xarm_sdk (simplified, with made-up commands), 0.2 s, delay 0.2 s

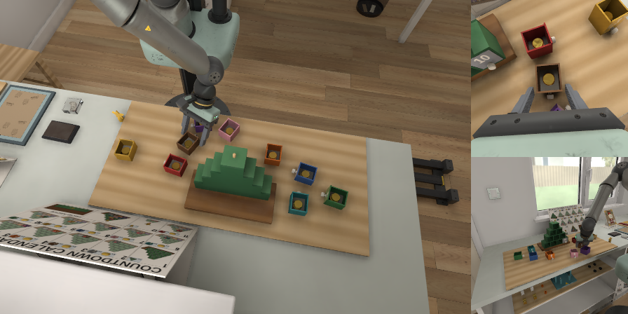R 411 164 33, 43 -19 -88, -41 -91 0, 63. Base. Camera 855 366 819, -45 -7 -89, -18 98 2
arm.set_servo_cartesian([410.6, 163.6, 33.0, 180.0, -28.1, -24.2])
arm.set_gripper_position(486)
base.move(0.0, 0.0, 0.0)

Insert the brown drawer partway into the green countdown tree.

arm.set_servo_cartesian([410.6, 164.1, 31.5, 180.1, -28.1, -24.2])
base.move(0.0, 0.2, 0.0)
